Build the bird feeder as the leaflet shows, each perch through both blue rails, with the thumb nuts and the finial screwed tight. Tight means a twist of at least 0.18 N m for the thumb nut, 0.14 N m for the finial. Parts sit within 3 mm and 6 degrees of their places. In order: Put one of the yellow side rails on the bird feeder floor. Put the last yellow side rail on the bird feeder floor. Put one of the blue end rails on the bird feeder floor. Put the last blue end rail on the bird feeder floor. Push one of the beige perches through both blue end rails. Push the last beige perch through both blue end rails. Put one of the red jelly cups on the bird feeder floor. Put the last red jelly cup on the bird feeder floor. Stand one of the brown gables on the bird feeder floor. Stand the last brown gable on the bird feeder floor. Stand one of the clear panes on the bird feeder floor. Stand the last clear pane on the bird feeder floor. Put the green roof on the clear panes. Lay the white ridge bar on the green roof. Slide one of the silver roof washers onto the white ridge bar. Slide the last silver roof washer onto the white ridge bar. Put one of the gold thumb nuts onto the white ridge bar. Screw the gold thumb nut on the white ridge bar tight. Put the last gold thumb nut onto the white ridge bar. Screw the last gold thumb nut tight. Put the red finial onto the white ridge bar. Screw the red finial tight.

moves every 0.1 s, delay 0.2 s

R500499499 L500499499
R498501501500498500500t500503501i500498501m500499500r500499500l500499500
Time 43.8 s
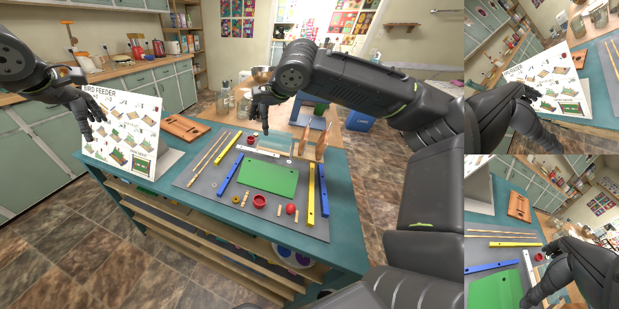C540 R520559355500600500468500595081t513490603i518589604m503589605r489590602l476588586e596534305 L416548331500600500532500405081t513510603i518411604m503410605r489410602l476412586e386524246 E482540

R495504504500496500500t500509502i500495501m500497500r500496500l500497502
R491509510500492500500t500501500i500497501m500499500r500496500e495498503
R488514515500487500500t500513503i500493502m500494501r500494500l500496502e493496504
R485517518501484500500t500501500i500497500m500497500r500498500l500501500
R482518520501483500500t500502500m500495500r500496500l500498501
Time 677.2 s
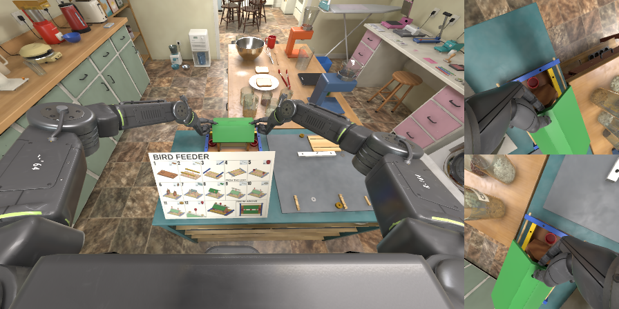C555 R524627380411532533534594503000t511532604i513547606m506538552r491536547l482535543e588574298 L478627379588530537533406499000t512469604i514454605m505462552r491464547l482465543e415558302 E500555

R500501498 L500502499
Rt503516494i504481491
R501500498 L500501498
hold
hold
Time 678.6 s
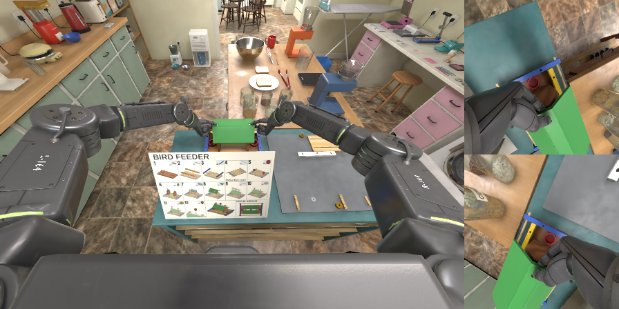C555 R524628380411532533534594503000t512532604i513547606m506538552r491536547l482535543e588574298 L478628379588530537533406499000t513470605i514454605m505462552r491464547l482465543e415559302 E500555

R500501498
R500502498499500500500 L500501499499500501500
L501501499
R499501499499501500500 L501501498498500500500
R499501499499500500500 L500500498
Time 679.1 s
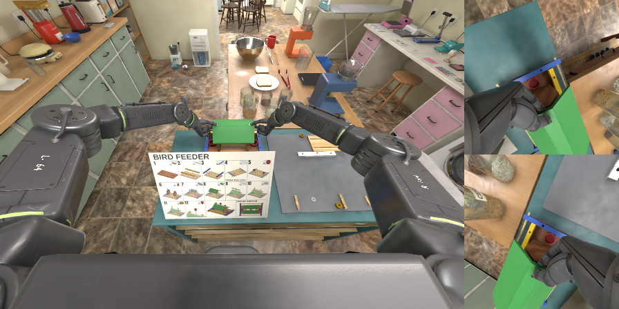C555 R524628380411532532534594503000t512532604i513547606m506538552r491536547l482535543e588575298 L478629379587531537534406499000t513470605i514454605m505462552r491464547l482465543e415559302 E500555

R499501499499500500500 L499500497498500500500
R499501498498500500500
R500501498 L500500498
R500501499t504517494 L500501499499500501500t501484494
R500502499499500500500
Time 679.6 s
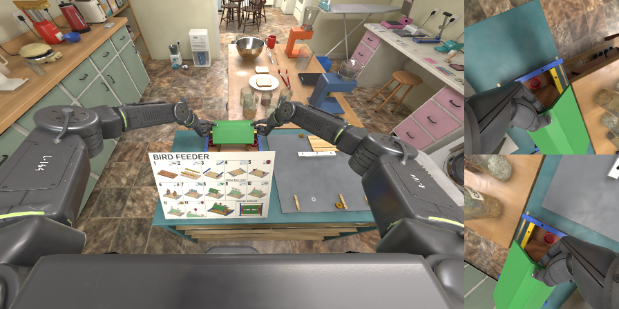C555 R524629380411532532534594500000t512532604i513547606m506538552r491536547l482535543e587575298 L478629379588532536533406502000t513470605i514454605m505462552r491464547l482465543e416560303 E500555

L500502499498500501500
R501502499498500500500
L501501499498500500500
R500501498 L500501499
R500500498499500499500
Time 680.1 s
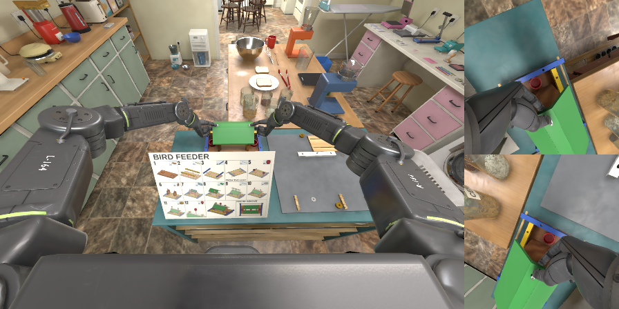C555 R524630380411533531534594499000t513532604i513547606m506538552r491536547l482535543e586575298 L478630379587533536534406504000t513469605i514454605m505462552r491464547l482465543e417560303 E500555

L500501498
hold
hold
hold
hold
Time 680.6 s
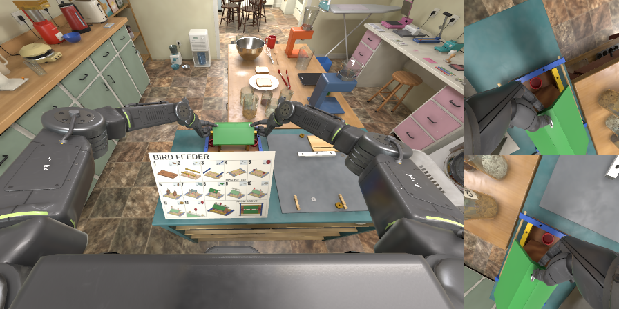C555 R524631380411534531535594497000t513532604i513547606m506538552r491536547l482535543e585575299 L478631379587533535534406505000t513469605i514454605m505462552r491464547l482465543e417561303 E500555

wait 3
Rt502516493
hold
hold
R500500498
hold
R500501499 L499500499
R500501499 L499501499
R500502499 L499502498
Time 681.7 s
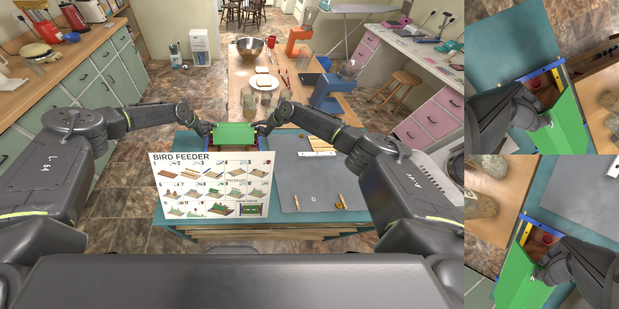C555 R524631380411534531535594497000t513532604i513547606m506538552r491536547l482535543e585575299 L478631379587533535534406505000t513469605i514454605m505462552r491464547l482465543e417561303 E500555

R500502499 L500502498
R500503499 L500503498
R500503499 L499503498
R500503499 L499503498
R500502498 L499502498
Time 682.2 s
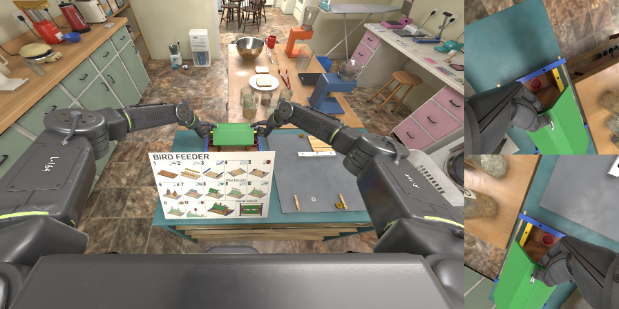C555 R524632380411534531535594497000t513532604i513547606m506538552r491536547l482535543e584576299 L478632379587533535534406505000t513469605i514454605m505462552r491464547l482465543e418562303 E500555

R501502498 L500502498
R501502498 L500502499
R501502498 L500502499
L500502499e506501502
R500501498
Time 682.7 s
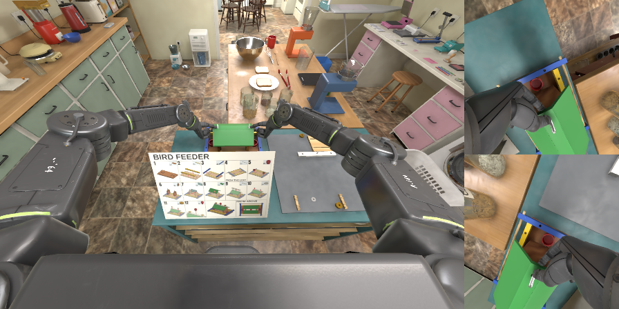C555 R524634380411534531535594497000t513532604i513547606m506538552r491536547l482535543e583577299 L478634379587533535534406505000t513469605i514454605m505462552r491464547l482465543e418563303 E500555

R500501498 L499501499
hold
hold
R500500498
hold
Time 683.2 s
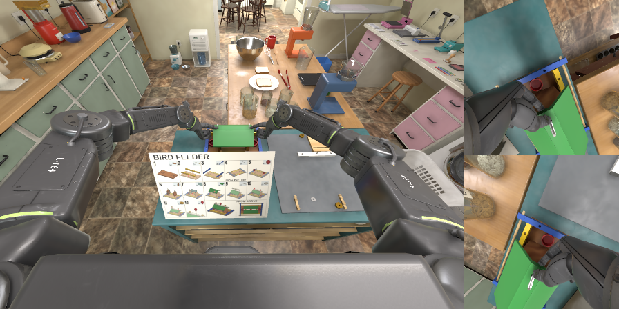C555 R524635380411534531534594497000t513531604i513547605m506538552r491536547l482535543e583578299 L478635379588533535534406505000t513470605i514454605m505462552r491464547l482465543e419564303 E500555

Lt500484494
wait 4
Rt501509497i502491496 L500499498t500491497i502510496
Rt500501500i500499500 Lt499500500i500501500
R500500498t500499500i500501500 Lt500501500i500499500
Rt500499500i499502500 Lt500502500i500498500
Rt500498500i500502500 Lt500502500i500498500
Rt500498500i500503500 Lt500503500i500497500
Rt500495500i500506500m500499504r500498502l500500502 Lt500506500i499494500m500501504r500500501l500500502
Rt499494500i499505500m500500504r500498503l500499503 Lr501503503l500501502
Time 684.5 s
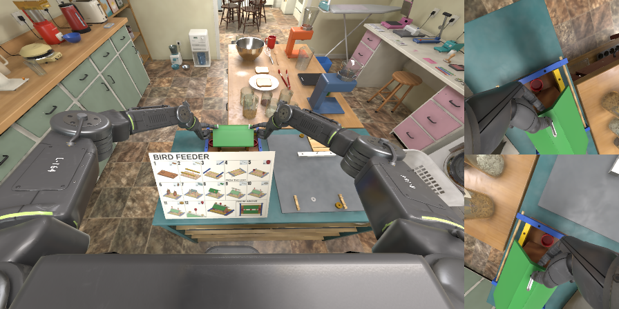C555 R524635380411534531535594497003t513528605i513548605m506538552r491536547l482535543e583578299 L478635379587533535534406505003t513472605i514452606m505462552r491464547l482465543e419564303 E500555

Rt499494500i499504500m500499504r500498505l501498505 Lt499506500m500501507r500502505l501502505
Rm499499505l500499503 Lm500500504r500501503l500501503
R500498498500500501500m499500504l500500503 Li500499500m500499503r500500502
Rr500500502l500500502 Lt500503500m500500502r500500502l500500501
Rt500497500m500500502 Lm500500502l500500501
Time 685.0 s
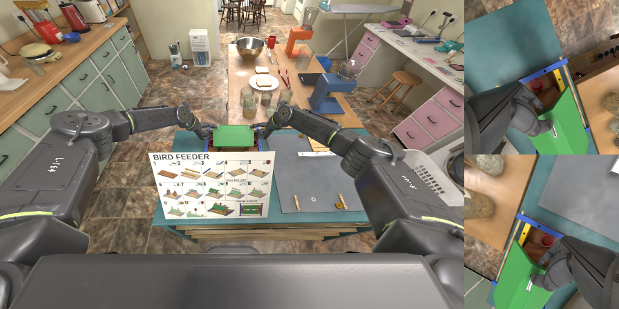C555 R524636380411534531535594497009t513524604i513554605m506537557r492534552l482533547e583578299 L478635379587533535534406505010t513477604i513446606m505464559r492466552l482467547e419563303 E500555

R499499499m500500502r500500502l500500501
Rr500500502l500500501 Lm500500502r500500502l500500501
R500499499 L500499499l501500501
Rt500498501m500500501 L499499499t500501500r500500502l501500502
R501499499
R501499499t500499501
R501499499 Lt500500501
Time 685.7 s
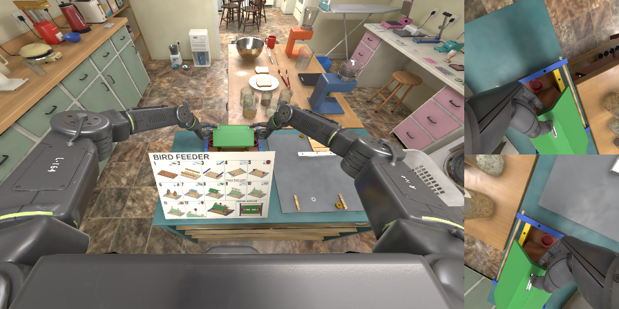C555 R524635380411533531534594497012t512522604i513555606m505537562r492534555l482533550e583578299 L478635379587533535534406505011t513478604i513445606m506464562r492466555l482467549e419564303 E500555

R504498499t500502500 L496498498t500499501
R508498498 L491498498t500498500
R512497498t500503500 L486497498
R514497499 L485498498
R515496499e504496500 L485498498t500499500
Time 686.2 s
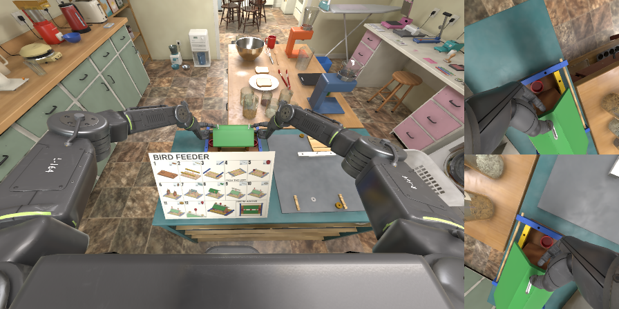C555 R526635380411533531534594497011t512522605i513555605m505537562r492534555l482533550e584578298 L476635379587533535534406505010t513477605i513445606m506464562r492466556l482467550e418563303 E500555

R515497499 L486498498
R514493499 L488492498
R511485499 L490484498
R508478499 L492477498
R507474498 L493474498499500500500
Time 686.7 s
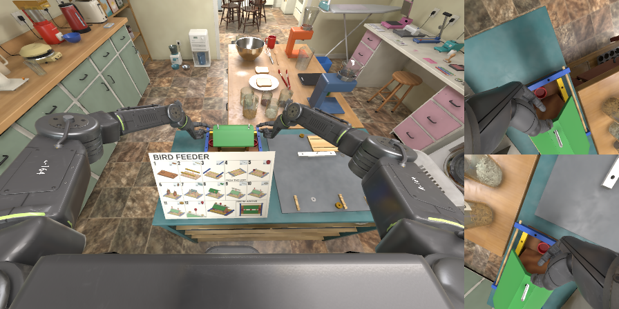C555 R533633380411533531534594497009t513524605i513555606m505537562r492534555l482533550e587576297 L469633379587533535534406505009t513476605i513445606m506464562r492466556l482467550e414563301 E500555

R506473498 L494472498
R506472498 L494472499
R506474499 L495475499
R504480498 L497480499e498488500
R502487498 L498487498
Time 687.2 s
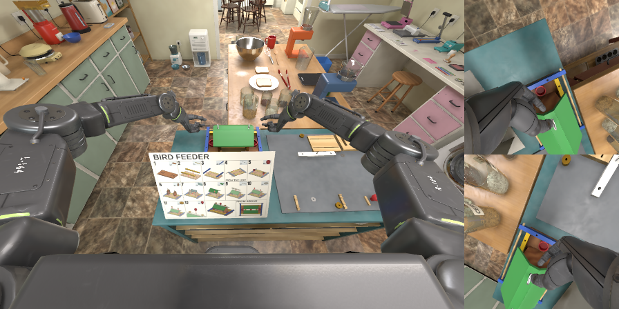C555 R536622380411533531534594497009t513524605i513555606m505537562r492534555l482533550e592572296 L466622379587534535534406506009t513476605i513445606m506464562r492466556l482467550e409557300 E500555

R500493498
hold
hold
hold
R506500495500499498500t500495500i500505500e501495500 L499496497t500505500i500495500
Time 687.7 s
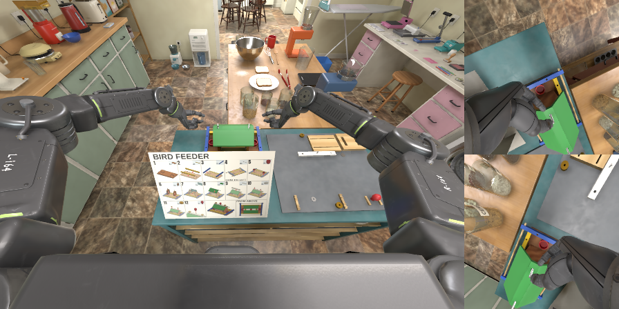C555 R537617380411533531534594497009t513524605i513555605m505537562r492534555l482533550e594569296 L466617379587534535534406506009t513476605i513445606m506464562r492466556l482467550e408552299 E500555

R513500491499498495500t500490500i500510500 L498492496t500511500i500489500
R522500485499496492500t500487500i500513500 L495486493500501500500
R529500480499494489500 L494482491500502501500
R534500477498493487500 L492480490
R536500477498493487500 L492480490500502501500
R536499478498493487500 L492481489
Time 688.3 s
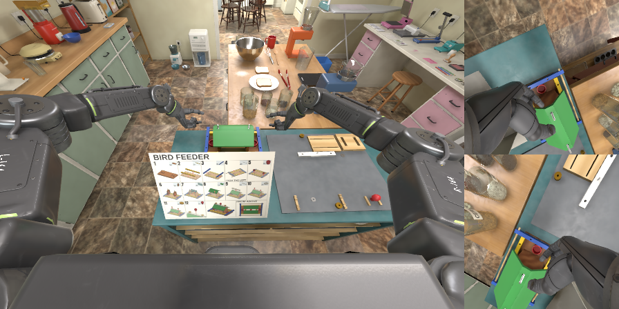C555 R543619376413541527542591498027t512513605i513567606m505537562r492534555l482533550e598567294 L464614377588534534534406505024t513486605i513435606m506463562r492466556l482467550e406550298 E500555

R535500478498493487500 L493481489499502500500
R534500477498493486500 L492480490500502500500
R533501476498493486500 L492480490500502501500
R534501476498493486500 L492480490500502501500
R535501476498493487500 L492480491499502501500
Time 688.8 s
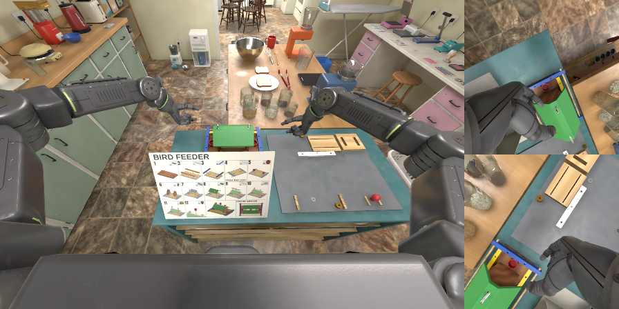C555 R559620366421558517559580501029t512511605i513568605m505537562r492534555l482533550e607563287 L461606373588535532535407505025t513487605i513434606m506463562r492466556l482467550e400545294 E500555

R536501476497494487500e513490487 L492480491499502500500
R536502476497494487500 L493480491499502500500
R534501477498493486500e511486488 L493479490500502500500
R533501477498493487500 L492479489500502501500
R533503473500492488500 L494483487500502501500
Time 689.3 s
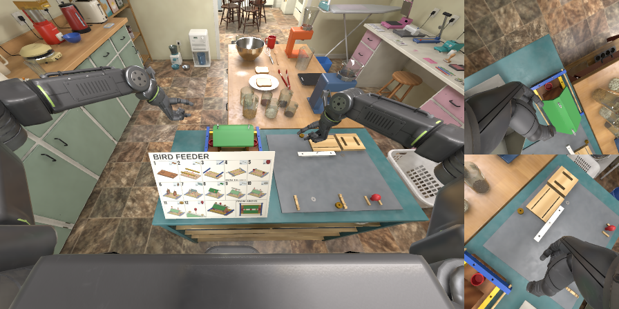C555 R576620356433574508574567505029t512511605i513568605m505537562r492534555l482533550e614558280 L457597370588536529537407505025t513487605i513434606m506463562r492466556l482467550e396541290 E500555

R534506467501491489500 L495488486
R535508465502489490500 L496492486500502500500
R535508465502489490500 L495493486e494494493
R535508466503489491500 L495494486
R534507466503489491500 L496494486500501501500
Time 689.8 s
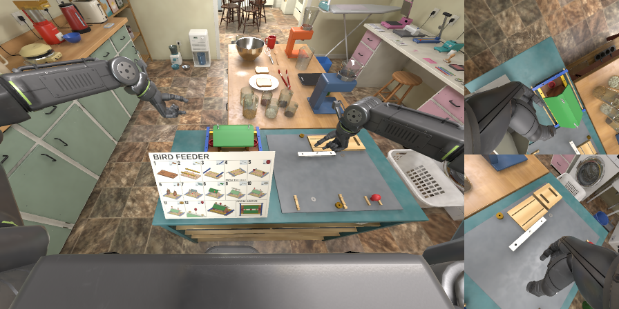C555 R591623343447585500584552516029t512511605i513568605m505537562r492534555l482533550e621555269 L455591365589537527538407504025t513487605i513434606m506463562r492466556l482467550e392538286 E500555

R534507465503490491500 L496495486
R533507465503490491500 L497495486
R532508465503490491500 L496495485499501500500
R531508466503489490500 L496494485
R531506465503489490500 L495493485500501501500
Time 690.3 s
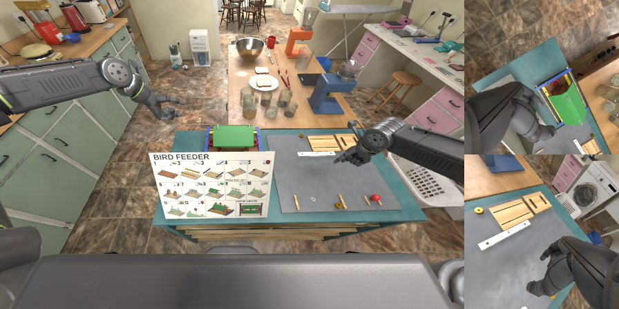C555 R607627329460592497586539532029t512511605i513568605m505537562r492534555l482533550e627554253 L453589359589538526538408503025t513487605i513434606m506463562r492466556l482467550e389536282 E500555

R532505465502489490500 L495493486
R533504465503490491500 L495494486500501501500
R533505465503490491500e500494463 L496493486
R533506463503490491500 L496493486500502500500
R533507462502489491500 L497493486
